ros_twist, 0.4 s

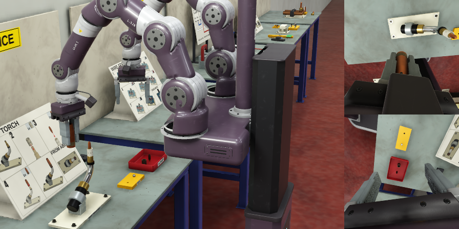R 397 -189 1110, 0 1 -100, 91 42 1, 94. L 440 170 1083, 0 1 -100, -30 -95 -1, 25. Base. Camera -404 1474 1668, 34 -88 -32, -93 -36 -1

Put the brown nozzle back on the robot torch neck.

right_twist: {linear: {x: -0.044, y: -0.149, z: 0.022}, angular: {x: 0.00, y: 0.00, z: 0.57}}
right_gripper: {position: 0.094}
left_twist: {linear: {x: 0.019, y: -0.169, z: -0.002}, angular: {x: 0.00, y: 0.00, z: 0.00}}
left_gripper: {position: 0.000}
cmd_vel: {linear: {x: 0.000, y: 0.000}, angular: {z: 0.000}}
